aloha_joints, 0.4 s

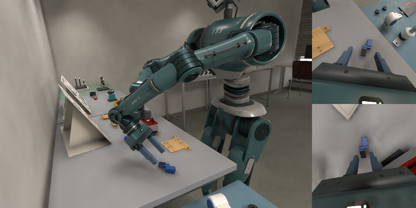R joints 67 14 -91 79 -121 79 87, 499 -31 47, 17 -5 -98, -30 -95 0, 32. L joints 81 7 -129 48 112 -99 0, 448 207 50, -56 42 -71, 60 80 0, 66. Torso joints 473. Base. Camera 584 782 421, -23 -93 -28, -96 26 -7
[1.407, 0.130, -2.245, 0.832, 1.953, -1.733, -0.003, 0.60, 1.177, 0.241, -1.585, 1.378, -2.107, 1.382, 1.512, 0.29, 0.473, 0.000, 0.000, 0.000]

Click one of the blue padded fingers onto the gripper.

[1.407, 0.131, -2.245, 0.833, 1.953, -1.732, -0.002, 0.60, 1.155, 0.219, -1.595, 1.320, -2.120, 1.347, 1.491, 0.29, 0.473, 0.000, 0.000, 0.000]
